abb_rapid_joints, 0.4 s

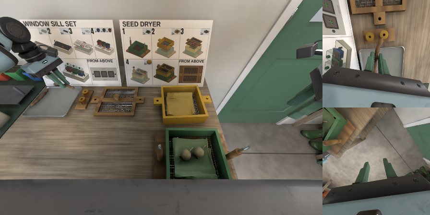R joints 110 76 -58 123 100 -110 -11, 392 -375 187, 0 0 -100, 86 -52 0, 40. L joints 114 52 -75 62 92 -98 -97, 595 440 93, -6 -18 -98, -95 30 0, 12. Torso joints 357. Base. Head 0 54. Camera 204 0 448, 59 0 -81, 0 -100 0
T_ROB_R: MoveAbsJ [110.5,76.1,-57.8,123.1,100.5,-110.0,-10.9], vmax, fine, tool0;
T_ROB_R: g_MoveTo 39.7;
T_ROB_L: MoveAbsJ [113.6,51.9,-74.9,62.1,92.3,-97.9,-96.9], vmax, fine, tool0;
T_ROB_L: g_MoveTo 11.9;
Set_torso [356.6];
Set_base [0.0,0.0,0.0];
Set_head [0.0,54.0];

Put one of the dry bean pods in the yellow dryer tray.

T_ROB_L: MoveAbsJ [113.5,49.1,-75.5,76.6,93.9,-95.2,-76.5], vmax, fine, tool0;
T_ROB_L: g_MoveTo 10.3;
Set_base [-0.1,0.0,0.0];
